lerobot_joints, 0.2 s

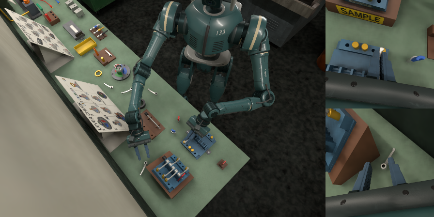R joints 59 16 -36 52 -125 53 -20, 739 -138 74, 64 42 -64, 54 -84 -1, 34. L joints 52 26 -58 97 -143 67 29, 577 47 52, 59 -33 -74, -49 -87 0, 4. Torso joints 435. Base. Camera 888 92 1062, -39 -21 -90, -33 94 -7
{"right_j1.pos": 59.2, "right_j2.pos": 15.6, "right_j3.pos": -36.4, "right_j4.pos": 52.3, "right_j5.pos": -125.2, "right_j6.pos": 52.7, "right_j7.pos": -19.8, "right_grip.pos": 31, "left_j1.pos": 51.6, "left_j2.pos": 26.4, "left_j3.pos": -57.9, "left_j4.pos": 97.3, "left_j5.pos": -142.8, "left_j6.pos": 66.7, "left_j7.pos": 29.2, "left_grip.pos": 4, "t1.pos": 434.9, "forward.pos": 0.0, "left.pos": 0.0, "turn_left.pos": 0.0}

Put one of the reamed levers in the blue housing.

{"right_j1.pos": 59.1, "right_j2.pos": 13.7, "right_j3.pos": -36.9, "right_j4.pos": 47.4, "right_j5.pos": -125.0, "right_j6.pos": 49.1, "right_j7.pos": -22.3, "right_grip.pos": 31, "left_j1.pos": 51.6, "left_j2.pos": 26.3, "left_j3.pos": -58.0, "left_j4.pos": 97.0, "left_j5.pos": -142.8, "left_j6.pos": 66.6, "left_j7.pos": 29.1, "left_grip.pos": 0, "t1.pos": 434.8, "forward.pos": 0.0, "left.pos": 0.0, "turn_left.pos": 0.0}
